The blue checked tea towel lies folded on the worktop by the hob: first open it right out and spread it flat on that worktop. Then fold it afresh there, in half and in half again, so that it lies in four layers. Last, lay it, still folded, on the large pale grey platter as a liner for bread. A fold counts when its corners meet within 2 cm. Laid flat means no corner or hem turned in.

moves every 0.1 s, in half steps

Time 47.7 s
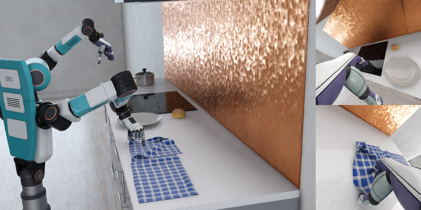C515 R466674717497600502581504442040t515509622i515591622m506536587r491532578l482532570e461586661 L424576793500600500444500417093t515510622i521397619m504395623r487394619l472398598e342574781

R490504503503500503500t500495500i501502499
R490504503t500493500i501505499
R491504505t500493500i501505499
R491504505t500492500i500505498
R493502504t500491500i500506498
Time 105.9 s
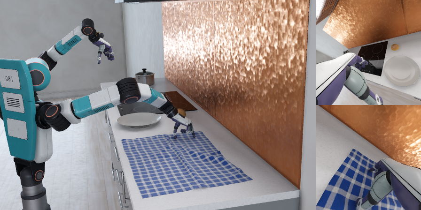C515 R529674729500600499600500494054t514497622i515596621m506537587r491532578l482533570e465595665 L424576793500600500444500417093t515510622i521397619m504395623r487394619l472398598e342574781

R499464498
R492448488t500501500
R481452473t497501500
R475466456
R468476445t498500500
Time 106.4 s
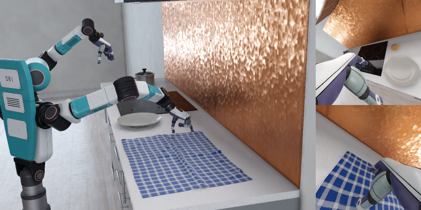C515 R527664725501600499600499494053t517498622i515596621m506537587r491532578l482533570e462591656 L424576793500600500444500417093t515510622i521397619m504395623r487394619l472398598e342574781

R463480438
R463480436
R463480436
R463482438
R474488458
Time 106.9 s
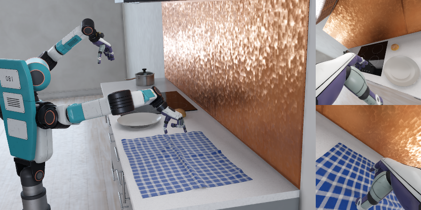C515 R516658707501600500600498494053t515498622i515596621m506537587r491532578l482533570e459602632 L424576793500600500444500417093t515510622i521397619m504395623r487394619l472398598e342574781

R488496483
hold
hold
R499498498
hold
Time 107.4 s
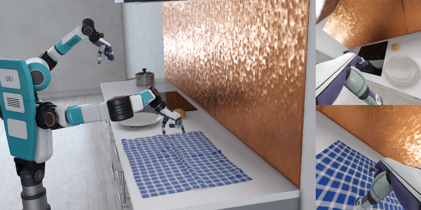C515 R515658705501600499600499494053t515498622i515596621m506537587r491532578l482533570e458604630 L424576793500600500444500417093t515510622i521397619m504395623r487394619l472398598e342574781

hold
hold
R497498499
hold
R499500498
hold
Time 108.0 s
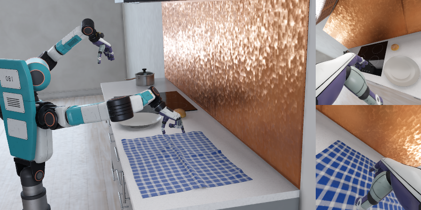C515 R514658705501600499600499493053t515498622i515596621m506537587r491532578l482533570e458605629 L424576793500600500444500417093t515510622i521397619m504395623r487394619l472398598e342574781

R498500494500502500500
R495500478500508500500e498538482
R491502465500512500500e496552474
R490506461500514500500e491518478
R488504462500516500500e483470480
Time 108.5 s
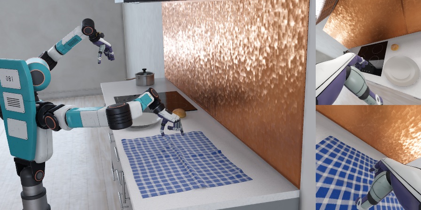C515 R513659698501600499599499484053t515498622i515596621m506537587r491532578l482533570e457611625 L425576793500600500444500417093t515510622i521397619m504395623r487394619l472398598e342574781

R485504446500520500500
R479508423500528500500
R476510407500534500500
R475510405500534500500
R477510409500534500500
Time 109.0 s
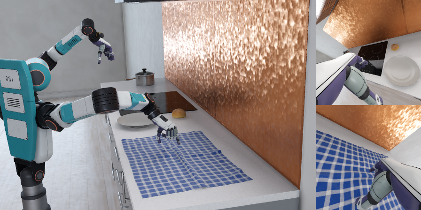C515 R507661678501600500592499460053t515498622i515596621m506537587r491532578l482533570e446593617 L424576793500600500444500417093t515510622i521397619m504395623r487394619l472398598e342574781

R477510409499536503500
R477510409499534503500
R477510409500534500500
R477510409500534500500
R477510409498534501500
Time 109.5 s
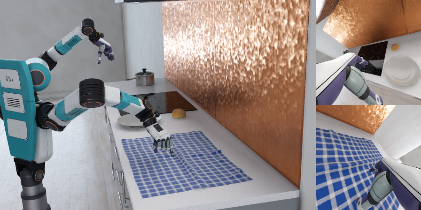C515 R500665650501600500572500430053t515498622i515596621m506537587r491532578l482533570e434583611 L424576793500600500444500417093t515510622i521397619m504395623r487394619l472398598e342574781

R480514418498532501500
R482520432500526500500
R490530455500516500500
R496542480
R499536496
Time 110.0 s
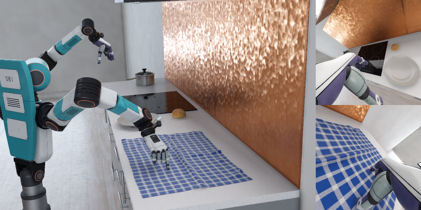C515 R497673638501600500559500420053t515498622i515596621m506537587r491532578l482533570e431582609 L424576793500600500444500417093t515510622i521397619m504395623r487394619l472398598e342574781

R500516500
hold
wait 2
R498502501
hold
R500504500t499500500
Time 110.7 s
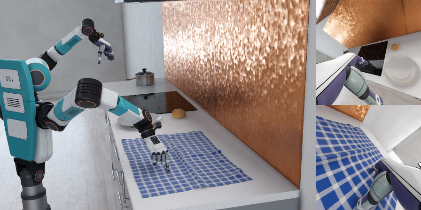C515 R497674637501600500559500419053t516498622i515596621m506537587r491532578l482533570e431582609 L424576793500600500444500417093t515510622i521397619m504395623r487394619l472398598e342574781

R500504500t499500500
R496504495
R493504485
R489504472t498501500
R487504460
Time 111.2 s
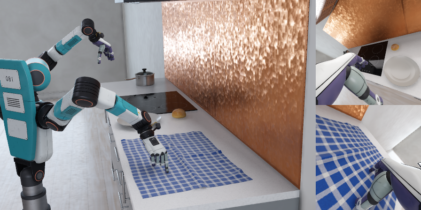C515 R496674635501600501559500419054t516497622i515596621m506537587r491532578l482533570e429581608 L424576793500600500444500417093t515510622i521397619m504395623r487394619l472398598e342574781

R489504466
Rt497502500
hold
R497504499t497502500
hold
R496486495t499505500i500496501
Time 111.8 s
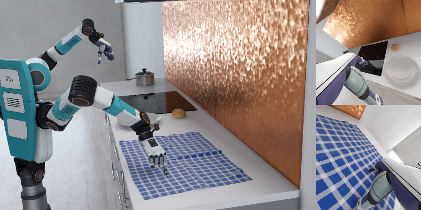C515 R495674630501600501559500419054t516498622i515596621m506537587r491532578l482533570e427579607 L424576793500600500444500417093t515510622i521397619m504395623r487394619l472398598e342574781

R498462492t499508500i500493501
R497442490t500509500i499491502
R496436489t500510500i499491501
R498452492t500509500i500492501
Rt500507500i500491500
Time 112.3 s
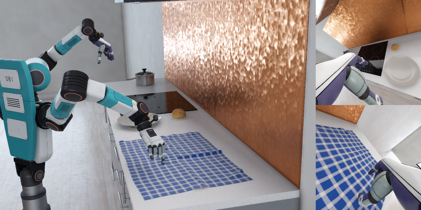C515 R494661628501600500559499420034t515511622i515584623m506536587r491532578l482533570e419574606 L424576793500600500444500417093t515510622i521397619m504395623r487394619l472398598e342574781

R500496500t500505500i500493500
Rt500505500i500495500
R500498500500502500500i500498500
Rt501503499i501489499m500499499r500499498l500500499
R499500496t500497500i500499500m500500501r500500499l500500501
